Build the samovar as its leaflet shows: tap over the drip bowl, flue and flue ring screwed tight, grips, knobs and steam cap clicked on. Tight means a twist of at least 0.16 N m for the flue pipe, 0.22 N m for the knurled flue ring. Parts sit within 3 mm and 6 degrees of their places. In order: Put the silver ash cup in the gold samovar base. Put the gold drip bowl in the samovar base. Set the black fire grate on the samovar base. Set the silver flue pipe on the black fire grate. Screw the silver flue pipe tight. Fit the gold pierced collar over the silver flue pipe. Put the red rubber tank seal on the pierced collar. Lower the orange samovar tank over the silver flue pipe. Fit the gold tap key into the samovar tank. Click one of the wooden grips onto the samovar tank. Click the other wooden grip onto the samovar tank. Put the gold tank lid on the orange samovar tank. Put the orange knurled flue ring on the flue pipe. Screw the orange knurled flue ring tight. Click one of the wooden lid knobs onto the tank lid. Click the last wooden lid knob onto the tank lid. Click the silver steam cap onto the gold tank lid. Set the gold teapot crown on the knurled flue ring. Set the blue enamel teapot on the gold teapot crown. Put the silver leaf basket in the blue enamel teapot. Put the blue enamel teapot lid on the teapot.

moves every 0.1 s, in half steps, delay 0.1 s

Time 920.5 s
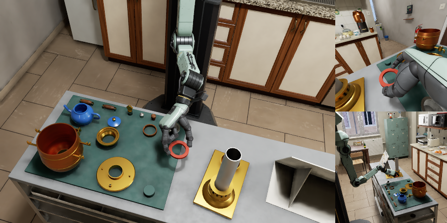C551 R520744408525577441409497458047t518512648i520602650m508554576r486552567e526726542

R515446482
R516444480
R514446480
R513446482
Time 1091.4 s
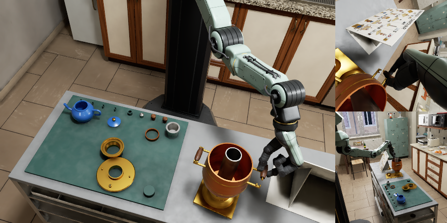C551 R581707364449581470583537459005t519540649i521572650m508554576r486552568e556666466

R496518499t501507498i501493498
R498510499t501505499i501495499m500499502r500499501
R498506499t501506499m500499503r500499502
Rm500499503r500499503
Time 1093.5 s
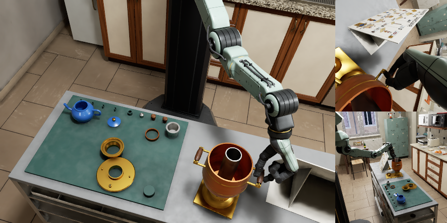C551 R581714363452582471585536462005t519540649i521573651m509553580r487550572e555666466

hold
hold
R500500500
hold
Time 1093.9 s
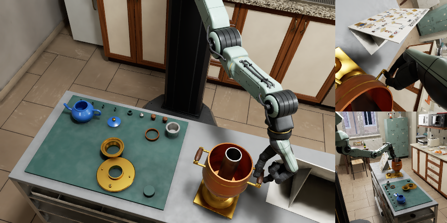C551 R581715363452582471585536462005t519540649i521573651m509553580r487550572e555666466

hold
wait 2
R500500500
R500502500
R498502499
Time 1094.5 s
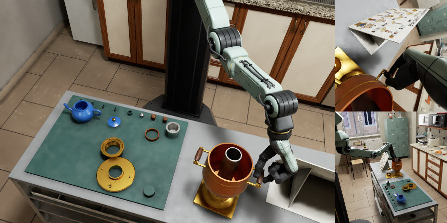C551 R581715363452582471585536462005t519540649i521573651m509553580r487550572e555666466

R498502499
R498504499
hold
R498506499
Rt501507498i501493498r500501499
Rt501508498i501492498m500500498
Rt501509497i501491497m500500497r500501498
Rt502510497i501490497r500501497
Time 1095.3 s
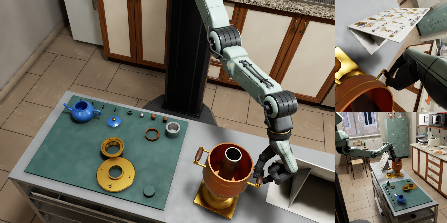C551 R580715363452582470585536462005t518539649i521572651m509553580r487550571e555666466

Rt502512497i502489497m500500498
Rt502511497
Rm500501499
hold
R499506502
hold
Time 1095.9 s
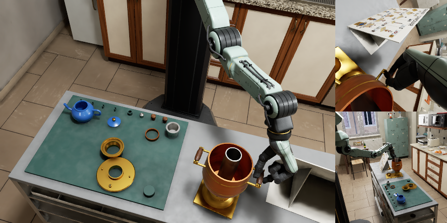C551 R580715363452582470585536462005t519539649i522571651m509554576r486551568e555666466

hold
R500508500
R498510499
hold
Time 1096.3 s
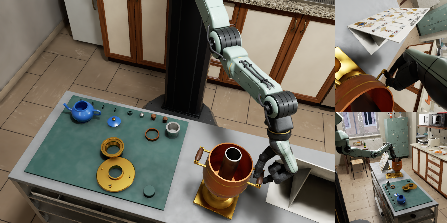C551 R581716363452582470585536462005t519539649i522571651m509554576r486551568e555666466

R498510499
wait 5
R496508500
R496506500
R496504499
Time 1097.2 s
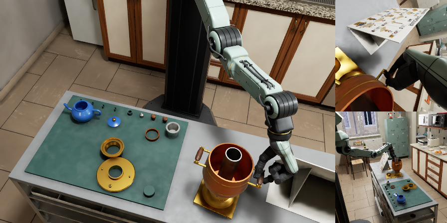C551 R581716363452582470585536462005t519539649i522571651m509554576r486551568e555665466

R496502499
R498500499
hold
R498498499
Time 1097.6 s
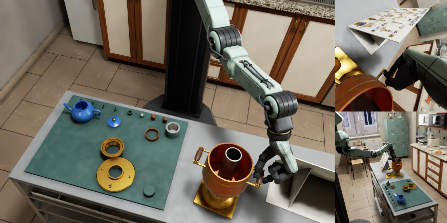C551 R580715362452582471585536462005t519539649i522571651m509554576r486551568e555665466

R498496499t502510497i501491497m500500499r500500499
R498494499i501492497
R497492501t501506498i500495498m500499500r500500501
Rt501506499m500499502r500499502
R500494500t501506499i501492498
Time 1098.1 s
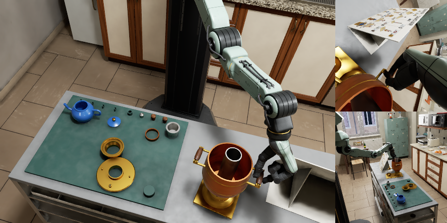C551 R580715362452582471585536462004t520540648i521573651m509554576r486551568e555665465

Rt500507499i501491498r500500501
Rt500508498i501490497m499500500r500501499
R499500502t500504499i501493498
Rt500502499i501494498m500500501r500500501
Rm500500502r500499502
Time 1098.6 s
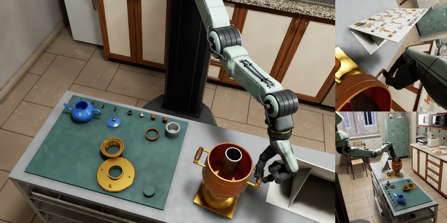C551 R580714362452582470585536462002t520541648i521572650m508553577r487551568e555665465

Rt500504499r500499503
Rt500503499i501495499r500500501
Rt500501500i500498500m500500499r500500499
Rt500499500i500501500r500501498
hold
Rt500498500
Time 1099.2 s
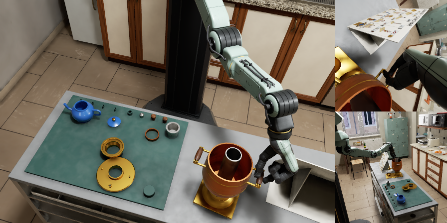C551 R580714362452582471585536462004t519541648i521574651m508553578r487551569e555665465

Rt500498500i500500499
Rt500496500i499502499
Ri499504499
hold
Ri500502500m500500502r500499503
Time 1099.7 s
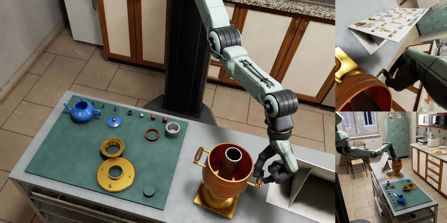C551 R580714363452582471585536462010t519537648i521577650m508553578r487552569e555665465

Rt500499500m500501505r500498506
Ri500499500m500500505r500497508
Rr500499506
Rm500500503r500499504
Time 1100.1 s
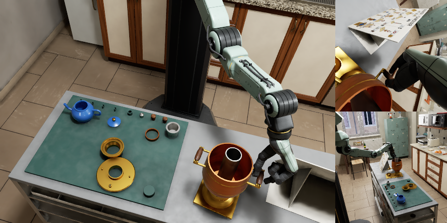C551 R580714363452582471585536462011t519536648i521578650m508553583r487549576e555665465

hold
Rm500500503r500500502
R500496500m500500503r500500501
R501490498t500499500
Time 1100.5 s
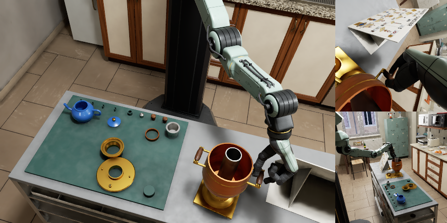C551 R580714363452582471585536462011t519536648i521578650m508553586r487549579e555665465

R501486498m500500502
R502484501m500500502
R503478503
R502474505
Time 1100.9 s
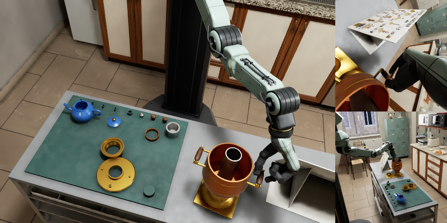C551 R580710363452582470585536462011t519535648i521578650m508553589r487548580e555664465

R503476510
R504478517
R501472530501504498500
R496468545501506496500
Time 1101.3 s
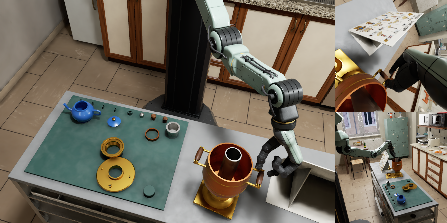C551 R581705365452583470585536462012t519535648i521578650m508553589r487548580e556666466

R485472552498510493500
R472480551498516489500
R463484552499520485500
R458486559498524482500
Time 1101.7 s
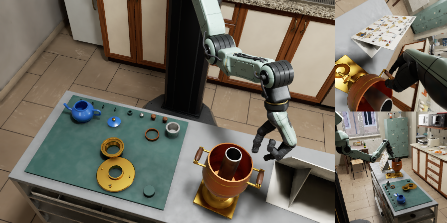C551 R577699377456586473584528453012t519535648i521578650m508553589r487548580e553678472

R455488562498526482500
R446496557499528485500
R437504549501530485500
R430512544503532486500
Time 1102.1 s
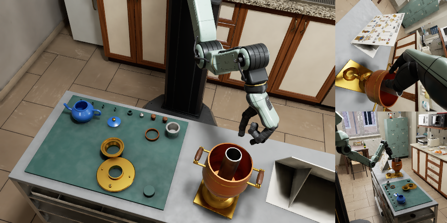C551 R567698390463590478576516437012t519535648i521578650m508553589r487548580e546691480

R428514543503532486500
R426512543502532488500
R425510544502532488500
R424512542502532488500
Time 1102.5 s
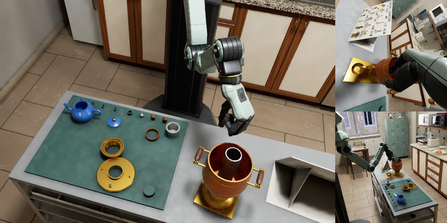C551 R550701402470595488558508419012t519535648i521578650m508553589r487548580e536703489

R422516537504532489500
R422520524502532488500
R427522511502534490500
R434524501500534494500
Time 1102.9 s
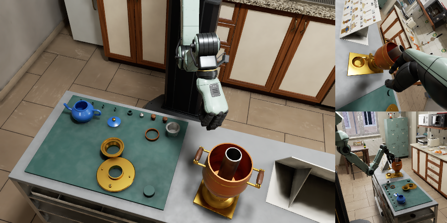C551 R534705409477597495537504407012t519535648i521578650m508553589r487548580e528708495

R438528496498534493500
R438532494498534493500
R436532493498532495500
R435530490498532495500
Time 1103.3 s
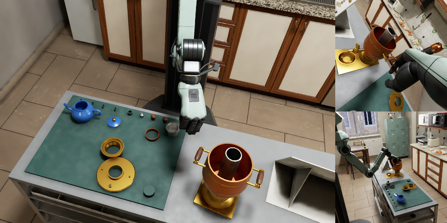C551 R522711408482598499515502401012t519535648i521578650m508553589r487548580e524711499

R437530491498534495500
R439530492498534495500
R438530494496534494500
R436530493497534492500
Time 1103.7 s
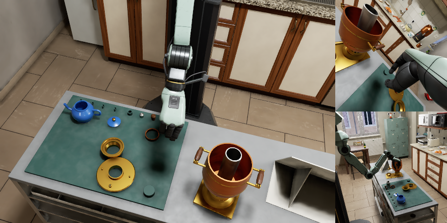C551 R509718406487599502490500401012t519535648i521578650m508553589r487548580e521712502

R433530492498532493500
R438528489498532495500
R442528489498534495500
R440528488498534495500
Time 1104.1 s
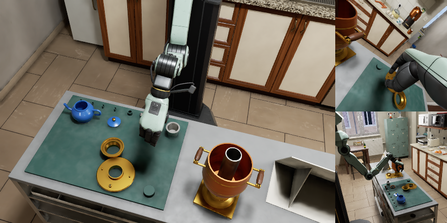C551 R495724404493600503465500407012t519535648i521578650m508553589r487548580e517713503

R437530487498534495500
R438530483496534499500
R439530479497534501500
R440534477499534502500
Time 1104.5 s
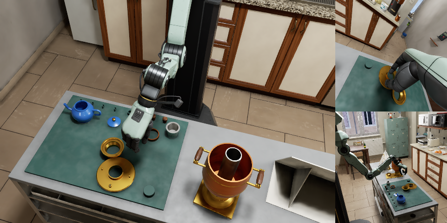C551 R480732400498600503439501421012t519535648i521578650m508553589r487548580e513711501

R442536474499534504500
R440534471497534503500
R438532472497532503500
R445528477499528504500
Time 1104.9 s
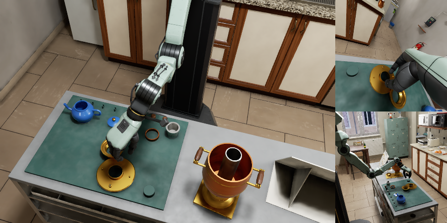C551 R469739395498600503422500437012t519535648i521577650m508553589r487548580e510708497

R456522481499524502500
R471512487499516502500
R485504494499508502500
R496502499
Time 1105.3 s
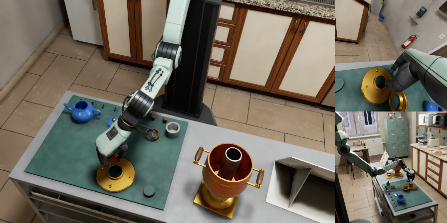C551 R460744391498600503413499450012t519535648i521577650m508553589r487548580e507702491

hold
hold
Rt500499501i500502501m499499501
Rt500490502i500512503m499499511
Rt500474503i502527503m498509534
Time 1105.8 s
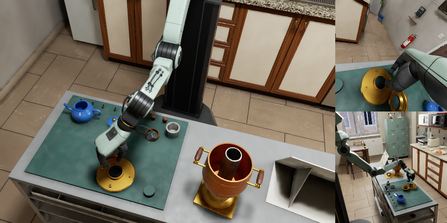C551 R460744391497600503413499451012t519535648i521578650m508553589r487548580e507703491

Rt501465501i506537500m498541554
Rt501465498i507530498m498566547
Rt501476496i508520496m502555523
Rm503531504
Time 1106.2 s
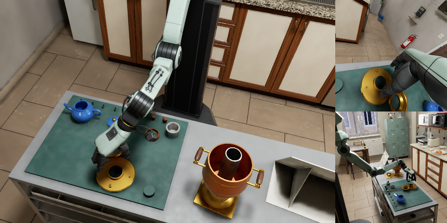C551 R460744391497600503413499450085t520499651i526616652m505589646r487548580e507703491

Rm502515499
hold
Rm500505500
Rt500503501i500499500m500494500
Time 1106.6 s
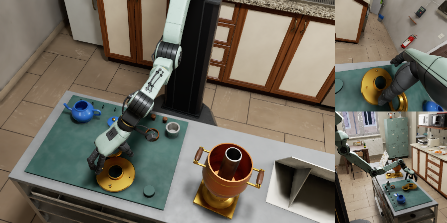C551 R460744391497600503413499450116t520487648i530621650m508625650r487548580e507703491

R499502502t500506501i500496499m500490500
R499506502t500509501i500493499m500488500
R499512502t499510500i501493498m500489500
R499518502t499510500i501493499m500489500
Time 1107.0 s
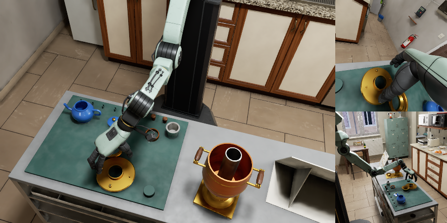C551 R460745391497600503413499450100t520495649i530614650m508614650r487548580e507703491

R499522502t500510500m500495500
R500524500t500505500i500494500m500495500
R500526500t500504500i500495500
R500526500t500501500i500498500m500499500
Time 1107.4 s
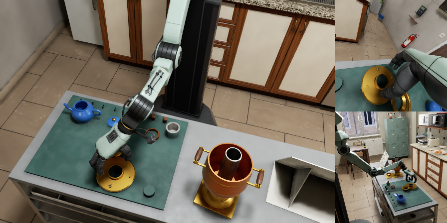C551 R460750392497600503413499450082t520505649i531606650m508605650r487548580e507703492

R500526500t500506500i500497500m500498500r500500499
R502524501t500502500i500499500m500499500r500500501
R502524501t500502500i500498500m500498500r500500501
R500522500i500500501m501500500
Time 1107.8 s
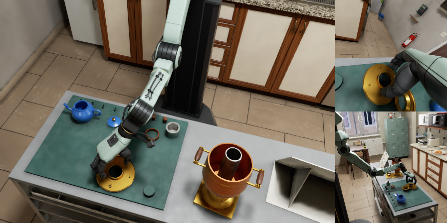C551 R460755392497600503413499450076t519509649i531604650m508603650r487548580e508704492

R500520500
R500518500m500501500
R499512502
R499508502i500500499
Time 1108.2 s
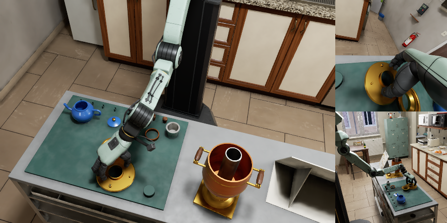C551 R460760392497600503413499450076t520509649i531604651m508604650r487548580e508704493

hold
hold
R501500498
hold
R500500500
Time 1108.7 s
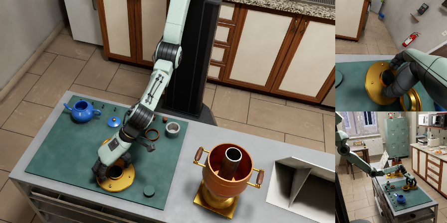C551 R460760392497600503413499450076t520509649i531604650m508604650r487548580e508704493

hold
Rt500502500i500496500m500497500
Ri500498500m500499500r500500499
R499504502t500506500i500496501m500497500r500500497
R500506500t500502500i500499500r500500499
R500508500t500501500i500498500
R500506500m500499500r500500502
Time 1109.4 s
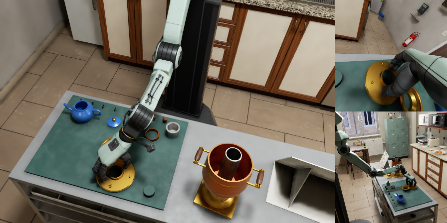C551 R459761392497600503413499450068t520513649i531600650m508601650r487548578e508704493

R500506500r500500501
hold
R502502501
Ri500501500
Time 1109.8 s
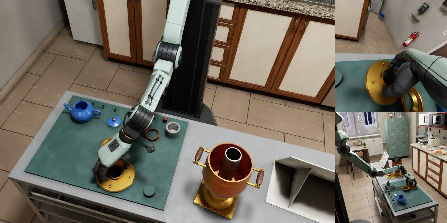C551 R460762392497600503413499450068t519513649i531599650m508600650r487548580e507704493

hold
R500502500
hold
Rt500503500i500497500m500497500
Rt500505500i500495500m500495500
Ri500495500m500495500
Ri500495500m500495500
Rt500504500i500495500m500495500
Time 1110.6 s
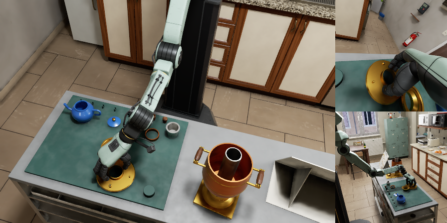C551 R460762392497600503413499450061t519516649i531595650m508595650r487548580e508704493

Rt500504500i500495500m500495500
Rt500504500i499500500m500495500
Rt500505500i500501500m500501500
Rt500503500i500498500m500499500
Rt501513498i500493499m500494498r500500498
Rt502522496i499488498m500488497r500500496
Rt502525495i499487498m500487496
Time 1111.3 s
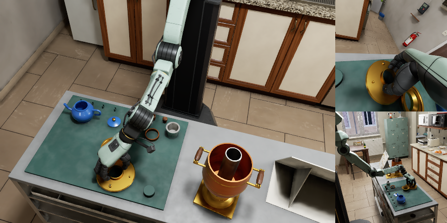C551 R460762392497600503413499450053t519519649i531591650m508591650r487548579e507704493

Rr500500496
Rt502526495i498486498m500486497r500500497
Rr500500497
R501500496r500501497
